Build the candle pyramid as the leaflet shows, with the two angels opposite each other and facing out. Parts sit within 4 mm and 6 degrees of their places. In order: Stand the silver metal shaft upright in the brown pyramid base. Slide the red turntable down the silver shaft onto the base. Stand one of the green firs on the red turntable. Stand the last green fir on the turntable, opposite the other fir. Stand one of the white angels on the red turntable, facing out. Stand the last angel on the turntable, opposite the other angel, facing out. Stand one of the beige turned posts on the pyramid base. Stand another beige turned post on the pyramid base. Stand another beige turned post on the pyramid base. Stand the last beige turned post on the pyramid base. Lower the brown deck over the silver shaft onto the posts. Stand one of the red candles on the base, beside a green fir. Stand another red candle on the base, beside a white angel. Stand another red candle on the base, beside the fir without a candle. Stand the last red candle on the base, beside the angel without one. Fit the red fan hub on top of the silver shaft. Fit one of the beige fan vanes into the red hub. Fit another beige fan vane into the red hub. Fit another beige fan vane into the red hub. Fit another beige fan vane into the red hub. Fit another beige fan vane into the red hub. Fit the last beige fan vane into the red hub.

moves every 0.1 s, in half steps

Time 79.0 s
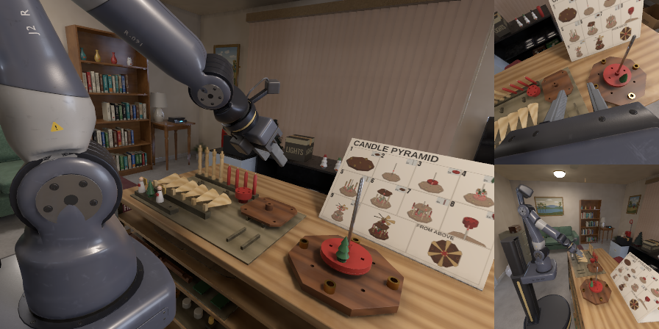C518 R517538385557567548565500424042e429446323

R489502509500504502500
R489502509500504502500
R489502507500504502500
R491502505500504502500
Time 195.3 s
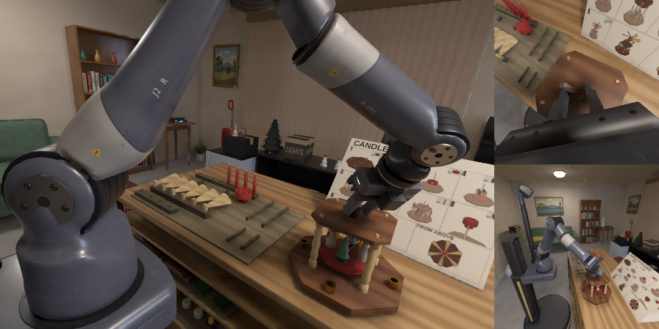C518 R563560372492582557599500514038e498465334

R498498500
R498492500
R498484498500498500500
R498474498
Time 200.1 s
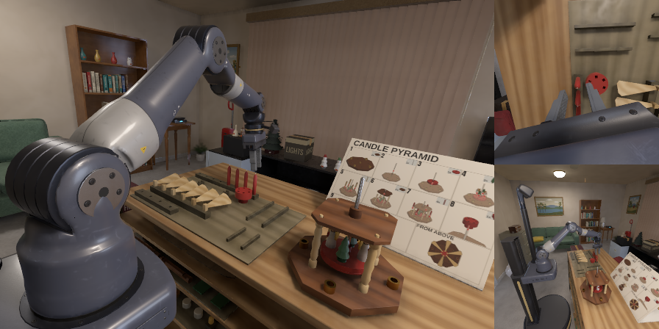C518 R513570466513599495462500408038e473483397

hold
hold
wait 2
R500516498500502500491
R501534496
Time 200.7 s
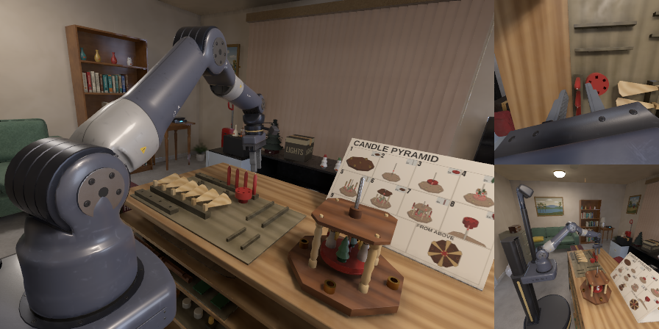C518 R513573466512599495461500408031e473483398

R501544496
R501542496
R500536498
R500526498
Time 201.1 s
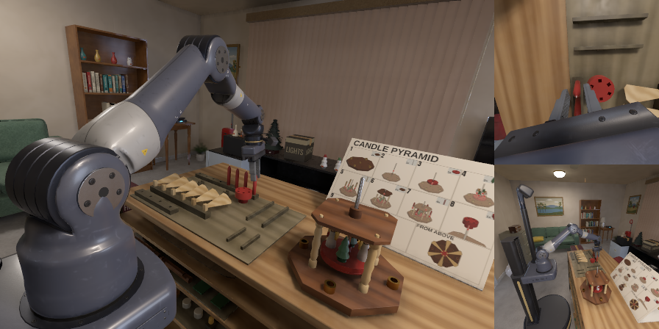C518 R513582466512599494461500408029e474487400

R500520498
R500512498
R500506498
hold
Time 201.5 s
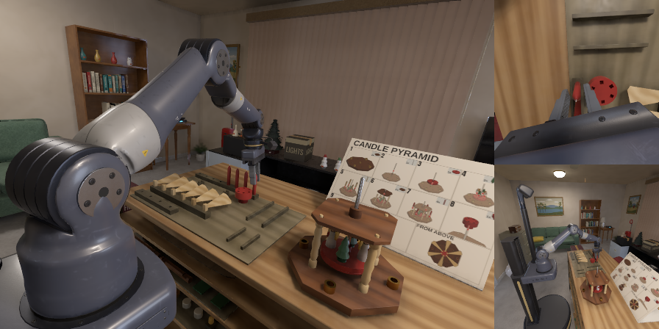C518 R513584466513599495461500408029e474488401

hold
hold
R500496498500500500480
hold
hold
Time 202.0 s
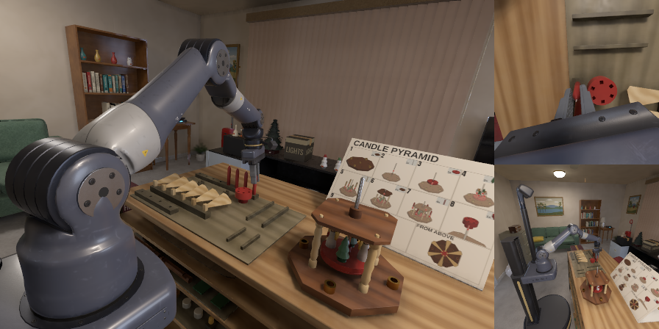C518 R513584466513599494461500408013e474489401

hold
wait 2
R498494498
R498486498
R500476498
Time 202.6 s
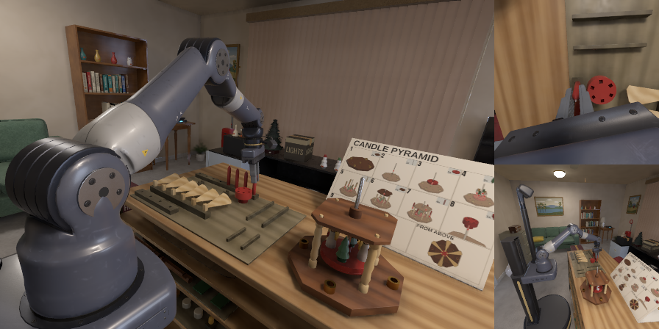C518 R513583466513599494461500408013e474488400

R503466496
R510462485500502500500
R524462469500506500500
R538468455500516500500
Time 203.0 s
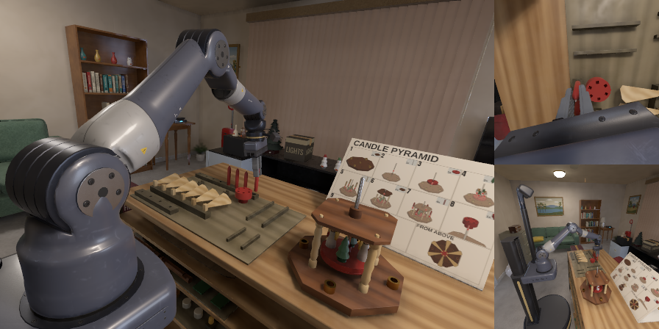C518 R516576464513599494459500409013e475484397

R548478444500526500500
R550486440500534500500
R548490440500536500500
R546492442500536500500
